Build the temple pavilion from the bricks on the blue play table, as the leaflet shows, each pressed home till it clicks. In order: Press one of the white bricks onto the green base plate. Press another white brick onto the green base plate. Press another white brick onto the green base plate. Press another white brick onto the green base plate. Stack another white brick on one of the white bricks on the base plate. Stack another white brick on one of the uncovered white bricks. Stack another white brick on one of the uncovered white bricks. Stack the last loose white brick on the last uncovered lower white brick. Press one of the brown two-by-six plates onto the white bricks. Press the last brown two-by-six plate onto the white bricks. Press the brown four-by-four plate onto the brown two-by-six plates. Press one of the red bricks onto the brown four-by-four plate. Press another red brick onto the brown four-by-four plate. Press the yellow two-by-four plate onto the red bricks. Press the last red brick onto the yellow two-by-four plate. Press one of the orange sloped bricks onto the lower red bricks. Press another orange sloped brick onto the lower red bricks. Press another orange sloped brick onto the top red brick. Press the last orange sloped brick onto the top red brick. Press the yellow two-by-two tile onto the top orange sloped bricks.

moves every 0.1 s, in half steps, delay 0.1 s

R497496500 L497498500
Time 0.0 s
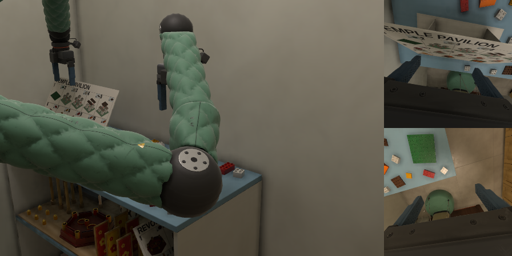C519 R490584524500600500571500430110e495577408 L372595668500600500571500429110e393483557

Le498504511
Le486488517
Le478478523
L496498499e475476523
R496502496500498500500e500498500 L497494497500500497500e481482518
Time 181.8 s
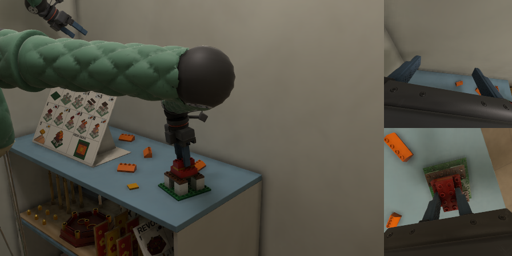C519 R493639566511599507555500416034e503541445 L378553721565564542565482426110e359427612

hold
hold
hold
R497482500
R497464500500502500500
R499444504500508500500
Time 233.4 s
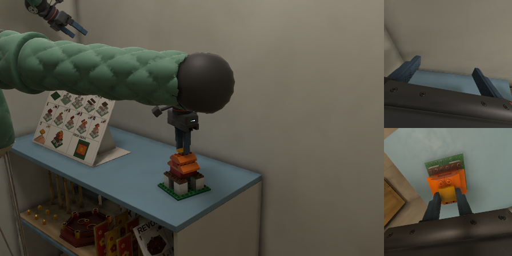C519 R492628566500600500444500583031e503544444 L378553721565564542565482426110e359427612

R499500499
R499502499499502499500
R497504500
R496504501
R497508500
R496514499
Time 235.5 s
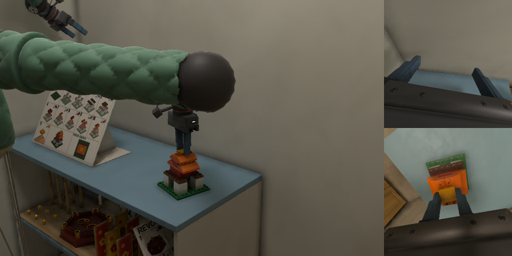C519 R492629566500600500444500583031e503543444 L378553721565564542565482426110e359428612

R497500500
R497506500
R497510500
R497512500
R497514500
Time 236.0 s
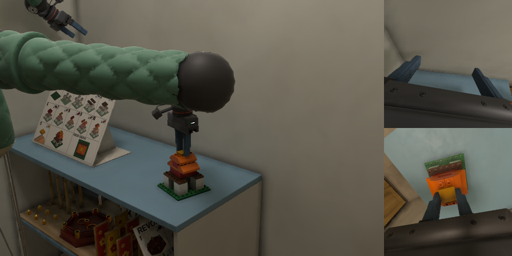C519 R492630566500600500444500583031e503544445 L378553721565564542565482426110e359427612

R497514500
hold
hold
R497508500
R497504500
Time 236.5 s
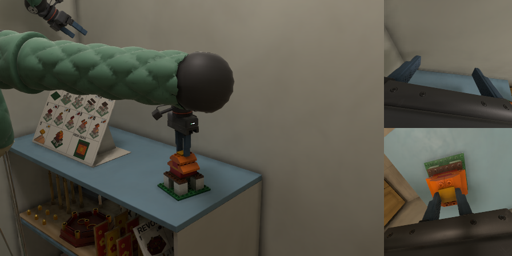C519 R492631566500600500444500583031e503544445 L378553721565564542565482426110e359428612

R497502500
hold
hold
R497502500500500500514
R497502500500500500511
hold
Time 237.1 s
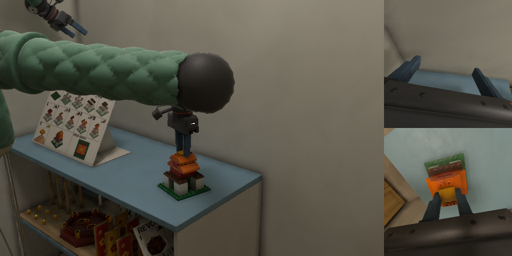C519 R492631566500600500444500583031e503544444 L378553721565564542565482426110e359428612

hold
hold
hold
R497494500500500500540
R497480500500500500540
R490454499500500500540
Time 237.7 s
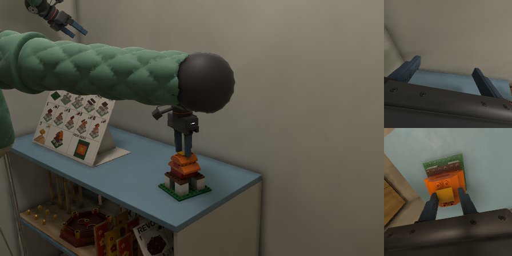C519 R492631566500600500444500583042e503544445 L378553721565564542565482426110e359428612

R477426495500500500540
R465412493500500500528
R457410492e497476492 Le511508506
R457418492e499476496
R463432492
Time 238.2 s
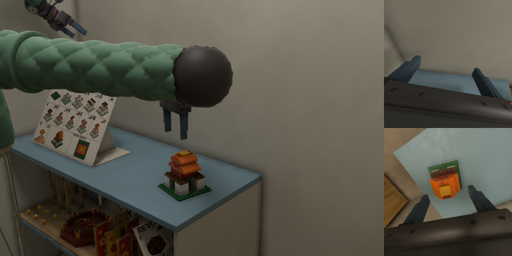C519 R487614565500600500444500583082e502540441 L378553721565564542565482426110e359427612

R470454493
R477476495
R484490496
hold
hold
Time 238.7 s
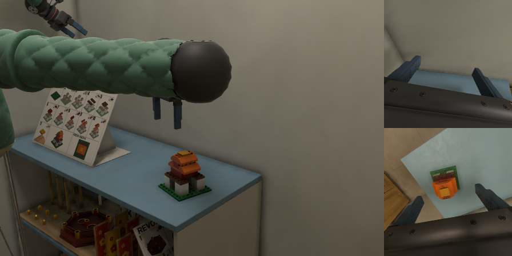C519 R480604563500600500444500583110e501537440 L378553721565564542565482426110e360427612

hold
R504506501500500500460
R514516503500500500460
R527530504500500500460
R538542507500500500460
R544554506500500500460
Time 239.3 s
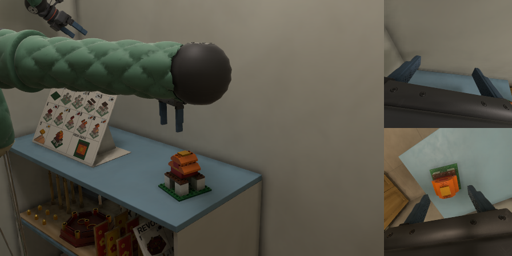C519 R484609564500600499444500583071e501538440 L378553721565564542565482426110e359427612

R542560505501500499460
R531558502501500499460
R516550501501500499470e507506515
R504540501e506506514
R500530500
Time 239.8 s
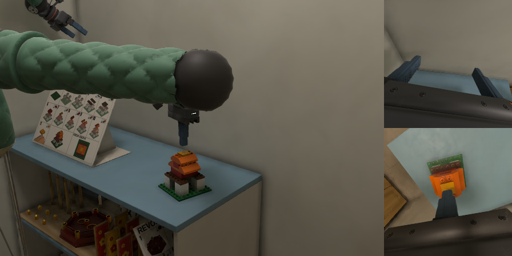C519 R493623565500600500443500582000e502542442 L378553721565564542565482426110e359428612

R497516500
hold
R497502500
R497508500
R497516500
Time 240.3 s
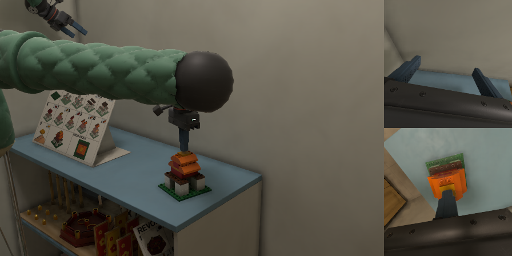C519 R493627565500600500443500582000e502543442 L378553721565564542565482426110e359427612

R497520500
R497522500
R497530500
hold
hold
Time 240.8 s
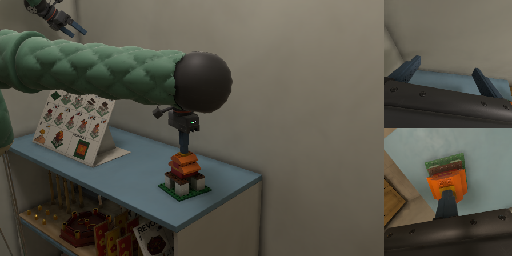C519 R493629565501600500443500582000e503544443 L378553721565564542565482426110e360427612

R496516499
R496502499
R496500499
hold
R496500499
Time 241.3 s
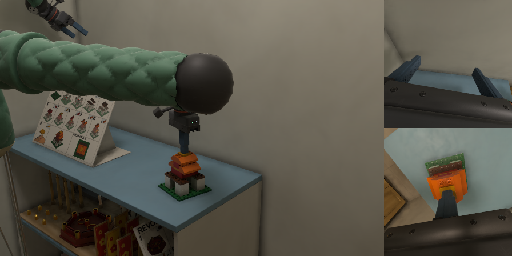C519 R493629565500600500443500582000e503544443 L379553721565564542565482426110e360428612

hold
R496498499500500500540
R496484499500500500540
R493466499500500500540
R482440496500500500540e500482500
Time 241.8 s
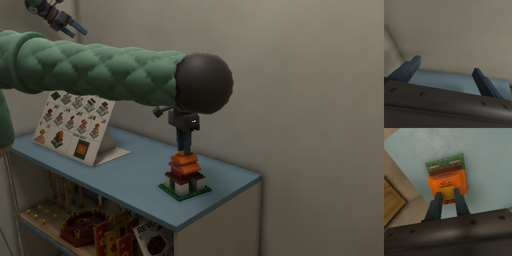C519 R493628565500600500443500582036e502544442 L378553721565564542565482426110e359428612

R469420495500500500540
R460408492500500500540
R457414492500500500526
R462424493
R467442493
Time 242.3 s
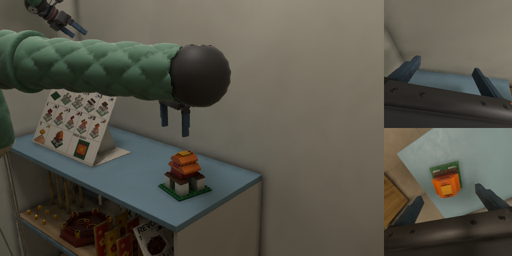C519 R485608563500600501443500582110e501539439 L378553721565564542565482426110e359428612

R474464495
R483482497
R490494499
hold
R496498499
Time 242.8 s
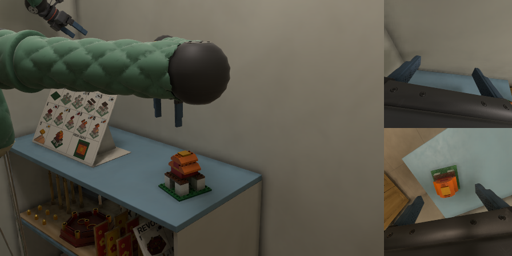C519 R481602562500600500443500582110e500538438 L378553721565564542565482426110e359428612

hold
hold
hold
hold
hold
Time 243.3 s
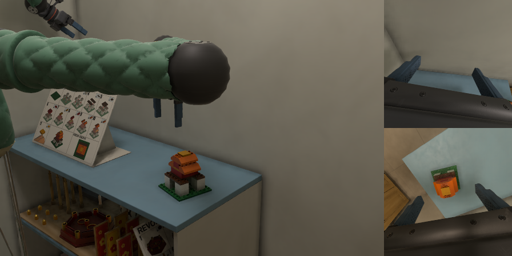C519 R481602562500600500443500582110e500538438 L378553721565564542565482426110e359428612

hold
hold
hold
hold
hold
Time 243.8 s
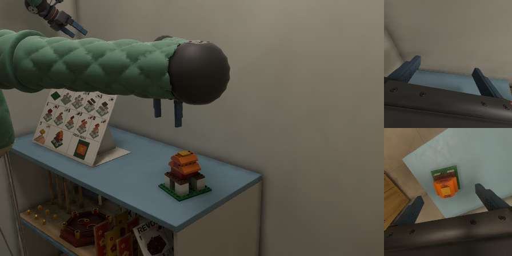C519 R481602562500600500443500582110e500538438 L378553721565564542565482426110e359428612

done
